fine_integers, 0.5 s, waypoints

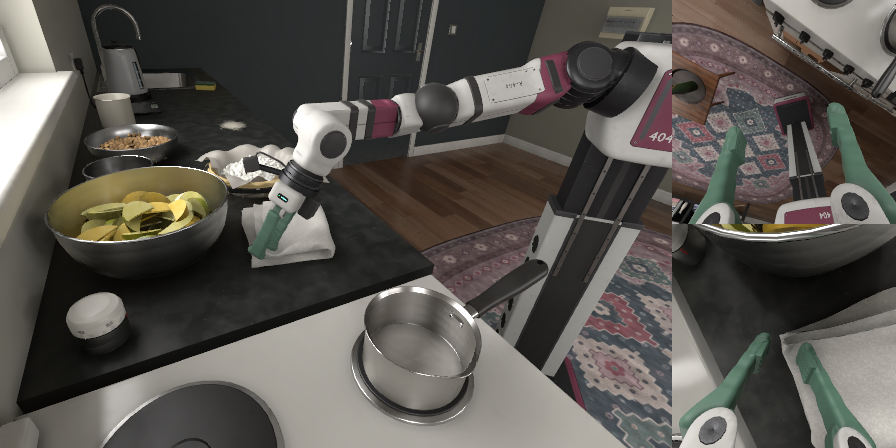R 459 -690 45, 28 -39 -88, -95 -1 -30, 34. L 527 -20 306, 0 0 -100, 0 -100 0, 100. Camera 906 -442 398, -82 -23 -52, -30 95 5
45938,-68992,4457,20468,-21577,7571,3396,52742,-2041,30567,-31409,-1,1,10000

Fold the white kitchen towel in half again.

46066,-69017,6443,20480,-21568,7626,3397,52734,-2045,30571,-31412,-12,-11,10000
